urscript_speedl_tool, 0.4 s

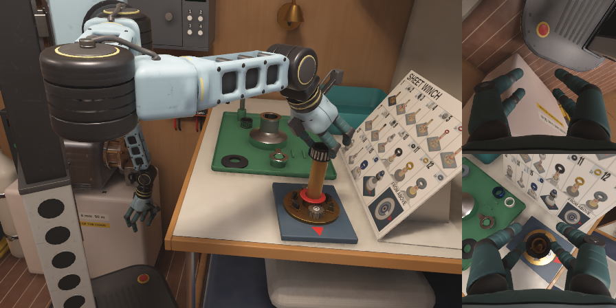R 212 295 630, 51 76 40, 61 1 -80, 51, tips 19 -33 131, 19 34 131, -19 26 133, -19 -28 133. L -320 895 1058, -18 98 -8, -60 -17 -78, 46, tips 19 31 131, 19 -31 131, -19 -31 131, -19 31 131. Base. Camera 1358, 2 47 88, 100 -5 0

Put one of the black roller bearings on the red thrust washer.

speedl(in_tool([-0.107, 0.002, 0.126, 0.00, 0.00, 0.00]), a=5) # right
rq_move(140) # right
set_thumb([0.000, 0.000, 0.000]) # right
set_index([0.000, 0.000, 0.000]) # right
set_middle([0.000, 0.000, 0.000]) # right
set_ring([0.000, 0.000, 0.000]) # right
speedl(in_tool([0.000, 0.000, 0.000, 0.00, 0.00, 0.00]), a=5) # left
rq_move(149) # left
set_thumb([0.000, 0.000, 0.000]) # left
set_index([0.000, 0.000, 0.000]) # left
set_middle([0.000, 0.000, 0.000]) # left
set_ring([0.000, 0.000, 0.000]) # left
set_base([0.000, 0.000, 0.000])
